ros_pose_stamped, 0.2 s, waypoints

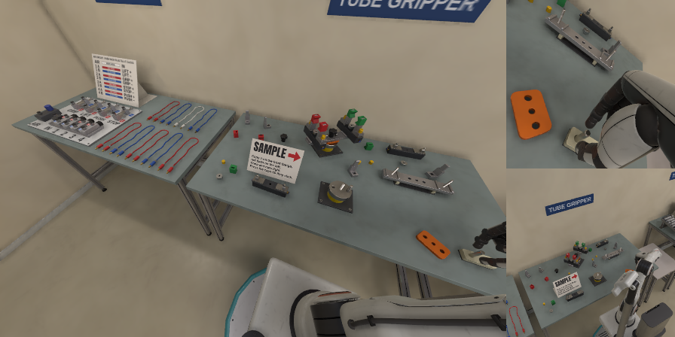R 430 -444 58, 0 0 -100, 100 1 0, 12, tips 21 43 176, 22 91 178, 9 61 103, -14 58 93, -31 56 84. Base. Camera 13 184 644, 61 25 -76, 38 -93 0
pose: {position: {x: 0.4298, y: -0.4442, z: 0.0580}, orientation: {x: 0.704, y: 0.711, z: 0.000, w: 0.000}}
gripper: {position: 0.0120}
thumb: {thumb_x: 0.0215, thumb_y: 0.0426, thumb_z: 0.1764}
index: {index_x: 0.0216, index_y: 0.0907, index_z: 0.1780}
middle: {middle_x: 0.0091, middle_y: 0.0612, middle_z: 0.1025}
ring: {ring_x: -0.0140, ring_y: 0.0577, ring_z: 0.0930}
little: {little_x: -0.0305, little_y: 0.0557, little_z: 0.0840}
base: {forward: 0.0000, left: 0.0000, turn_left: 0.000}

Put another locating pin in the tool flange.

pose: {position: {x: 0.4291, y: -0.4424, z: 0.0586}, orientation: {x: 0.704, y: 0.711, z: 0.000, w: 0.000}}
gripper: {position: 0.0118}
thumb: {thumb_x: 0.0214, thumb_y: 0.0430, thumb_z: 0.1763}
index: {index_x: 0.0214, index_y: 0.0902, index_z: 0.1779}
middle: {middle_x: 0.0091, middle_y: 0.0622, middle_z: 0.1055}
ring: {ring_x: -0.0140, ring_y: 0.0567, ring_z: 0.0940}
little: {little_x: -0.0302, little_y: 0.0558, little_z: 0.0844}
